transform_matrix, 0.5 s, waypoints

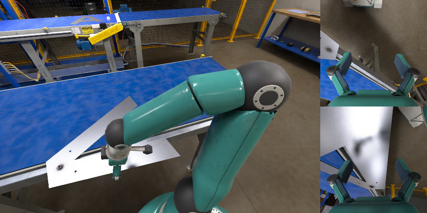R 339 -182 13, 31 4 -95, -61 78 -17, 96. L 431 149 157, 0 0 -100, 0 100 0, 96. Head -62 45. Camera 99 -72 510, 33 -62 -71, -88 -47 0
right matrix: -0.732 -0.607 0.309 0.339 -0.628 0.778 0.039 -0.182 -0.264 -0.166 -0.950 0.013; gripper: 0.096
left matrix: -1.000 0.000 -0.001 0.431 0.000 1.000 -0.001 0.149 0.001 -0.001 -1.000 0.157; gripper: 0.096
head: -1.082 0.784

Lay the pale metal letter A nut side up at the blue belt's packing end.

right matrix: -0.801 -0.452 0.392 0.342 -0.573 0.767 -0.287 -0.168 -0.171 -0.454 -0.874 0.014; gripper: 0.093
